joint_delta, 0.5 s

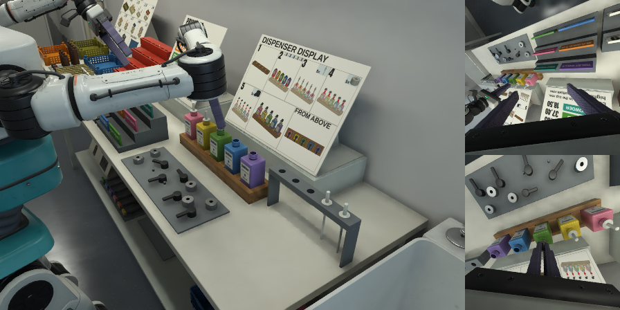R joints 96 37 -94 90 -100 92 -83, 552 -234 971, 19 -18 -97, 70 71 0, 7. L joints 92 55 -74 91 -67 74 -164, 540 174 1090, 21 -60 -77, 41 77 -48, 128. Torso joints 364. Base. Camera -177 -895 1445, 66 55 -51, 64 -77 0

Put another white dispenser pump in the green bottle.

R496500498501497496501493 B500500500
